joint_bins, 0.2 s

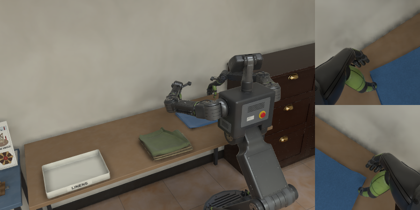R joints 82 36 -87 69 72 -52 39, 657 -195 104, -6 17 -98, 100 5 -5, 60, tips 15 10 124, 21 85 125, 4 85 126, -13 85 122, -27 87 109. L joints 78 23 -77 64 61 -59 43, 667 104 105, -6 -16 -99, -100 6 5, 60, tips 15 -9 125, 21 -84 125, 4 -84 126, -12 -84 121, -28 -87 109. Torso joints 380. Base. Camera -1195 1070 1166, 82 -34 -45, -42 -91 -6

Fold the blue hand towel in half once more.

129 128 129 129 128 127 129 161 128 128 128 128 128 128 128 128 128 128 128 128 128 128 128 128 128 128 129 128 127 128 161 128 128 128 128 128 128 128 128 128 128 128 128 128 128 128 128 128 128 128
